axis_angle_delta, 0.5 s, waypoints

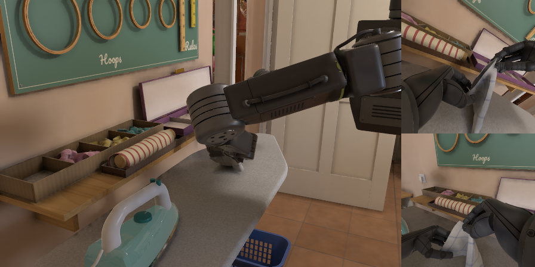R 527 -59 1077, 3 67 -74, 97 17 20, 0, tips 14 38 102, 16 50 105, 3 49 105, -10 44 102, -24 45 92. L 506 -31 1000, 21 -91 -37, -97 -25 5, 11, tips 13 -28 104, 18 -50 105, 3 -51 105, -11 -50 102, -23 -51 92. Base. Camera 37 911 1366, 48 -82 -30, -87 -50 0

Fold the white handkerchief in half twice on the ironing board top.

right position: 0.1 0.1 -0.1; rotation: -0.46 -0.87 0.21 0.3; thumb: 0.1 1.2 -0.5; index: 0.0 -1.1 -0.4; middle: 0.1 -0.4 -0.2; ring: 0.0 0.1 0.0; little: 0.0 0.1 0.0
left position: 0.0 0.1 -0.1; gripper: 0.0; thumb: 0.1 -1.7 -0.5; index: -0.1 1.0 -0.3; middle: 0.1 0.7 -0.3; ring: 0.0 0.5 0.0; little: 0.0 0.6 0.0
